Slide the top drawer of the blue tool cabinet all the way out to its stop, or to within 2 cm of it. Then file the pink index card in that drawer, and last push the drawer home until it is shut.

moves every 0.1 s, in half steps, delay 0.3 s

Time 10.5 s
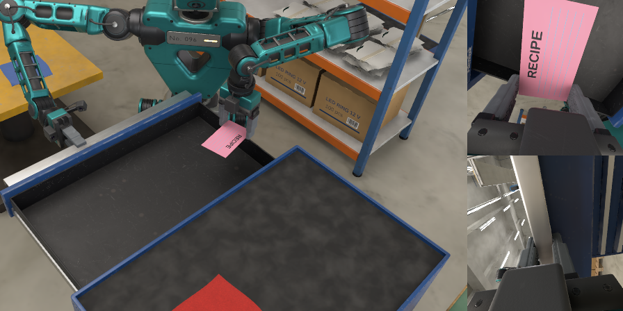C544 R415735485569500427500600500024e352689577 L516720496500600500419500559075e584651525

L498588500500508502500e488536469
L498568502e488528475
L500546502498500500500e491520483
L502530502
L502520502
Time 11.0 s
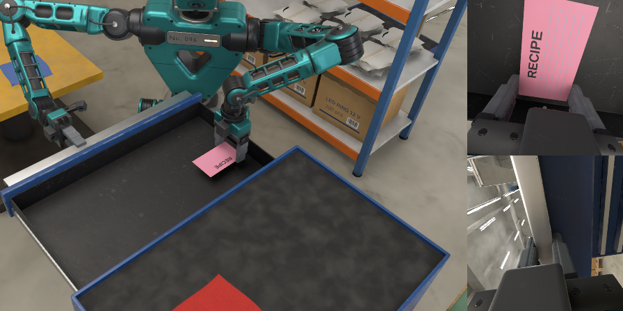C544 R415735485569500427500600500024e352689577 L514745499500600501431499572075e581661516

L502510500
hold
hold
L502504500500500500519
hold
hold
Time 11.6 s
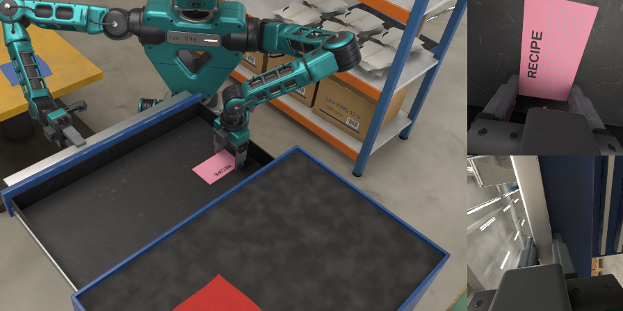C544 R415735485569500427500600500024e352689577 L514751499500600500431500572075e579664513

hold
L502504500
hold
L502496500
L504484498
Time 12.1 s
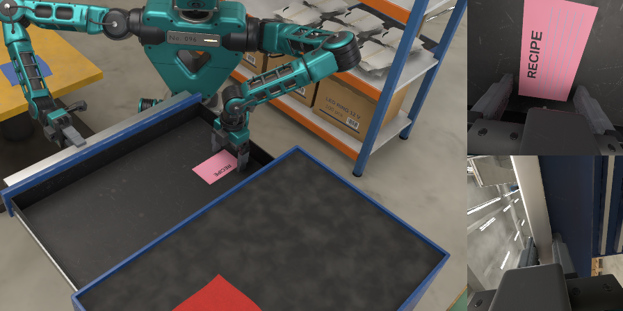C544 R415735485569500427500600500024e352689577 L514751499500600500431500573094e579664513

L504460498
L502434498
R508492499 L500412500
R515492491 L502396504e516466533
R530494474 L504392502e514468533
R547496455 L511394491e510470531
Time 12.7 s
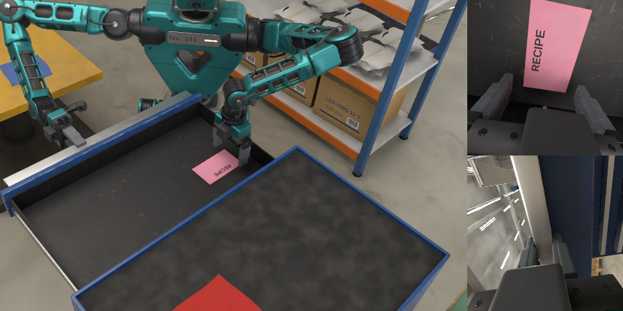C544 R415735485569500427500600500024e352689577 L515742498500600500431500572094e581660516

R562498440 L522404473e510478527
R571500433 L539422459e515492521
R575498429 L556442444
R575496429 L569460435
R573494431 L571474433
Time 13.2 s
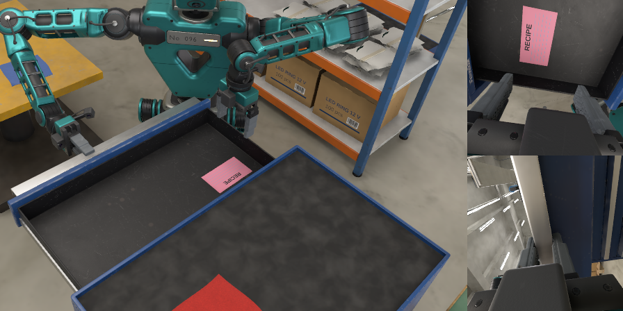C544 R424735476569500427500600500024e353699571 L517714496500600500431500572094e584651525

R575492431 L567480435
R575494431 L554486446
R575494431 L535492464
R573496431 L517496481
R573496431
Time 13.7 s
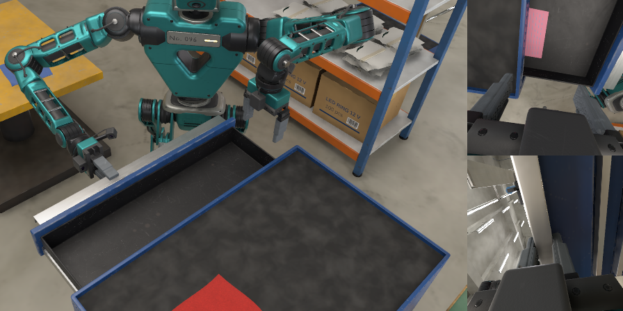C544 R443735456568500427500600500024e361719553 L534702478500600500431499573094e589654528

R575496429
R577494427
R575494431 L502500500
R568496439
R558496450
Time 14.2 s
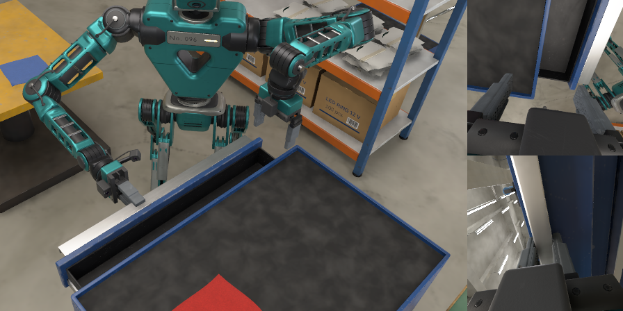C544 R462735436568500427500600500024e378730533 L539701473500600500431500572094e588654527

R545496463
R532494474
R523494482
R515494491
R510494497
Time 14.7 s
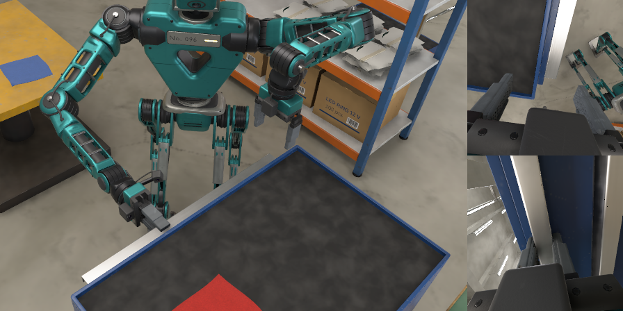C544 R477735420569499427500600500024e394726517 L539701473500600500431500572094e588654527

hold
hold
hold
R510494497500500500522
hold
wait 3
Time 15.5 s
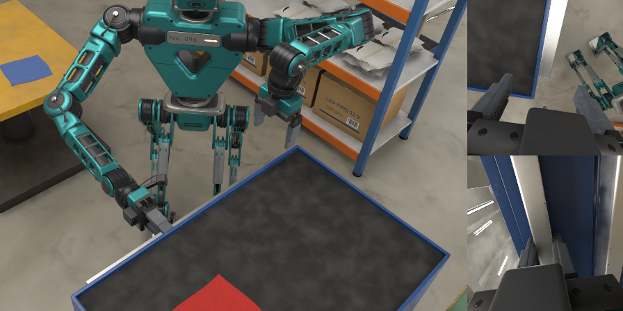C544 R480735417569500427500600500024e397724514 L539701473500600500431500572094e588654527

hold
R498502500
R490502505
R481502515
R466500532
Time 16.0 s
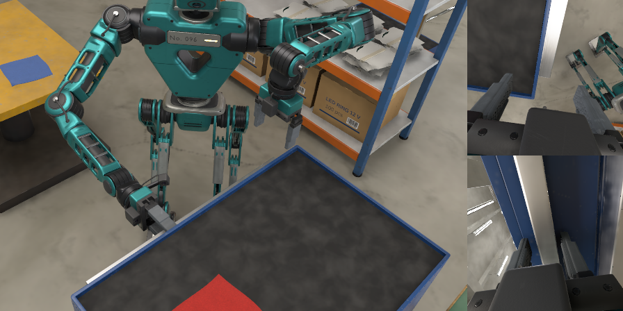C544 R481734417569500427500600500046e398724514 L539701473500600500431500572094e588654527

R455500545
R448500551
R452502549
R467502536
R482500523
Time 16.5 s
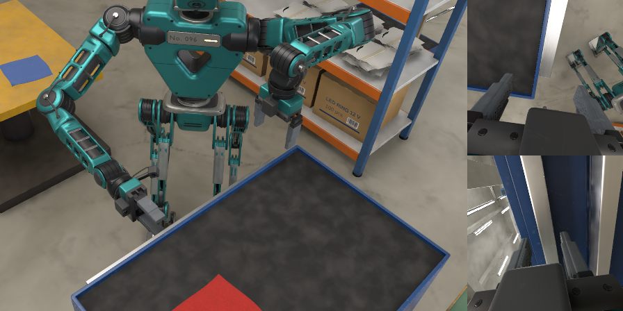C544 R473734425568500427500600500046e390727520 L539701473500600500431500572094e588654527

R491500511
hold
hold
hold
hold
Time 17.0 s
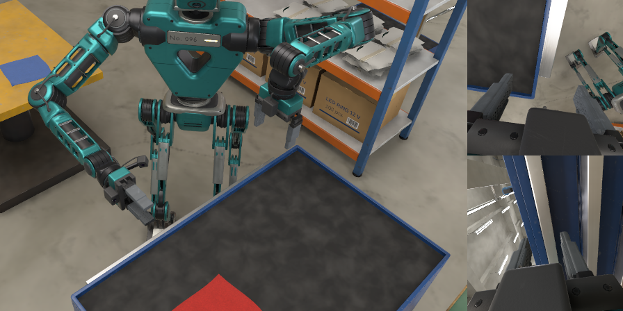C544 R466734432569500427500600500046e381729529 L539701473500600500431500572094e588654527

hold
hold
hold
hold
hold
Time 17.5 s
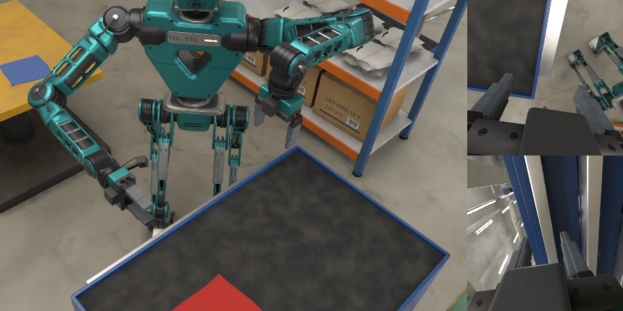C544 R466734432569500427500600500046e381729529 L539701473500600500431500572094e588654527

hold
hold
hold
hold
hold
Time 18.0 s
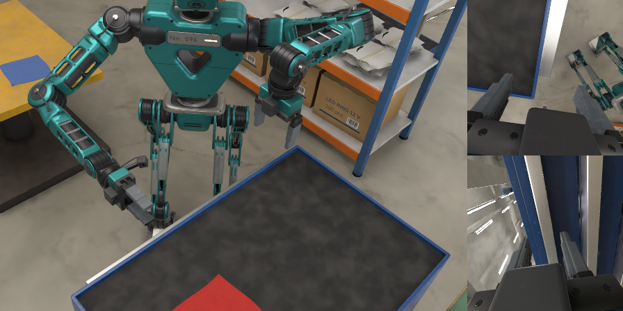C544 R466734432569500427500600500046e381729529 L539701473500600500431500572094e588654527

done
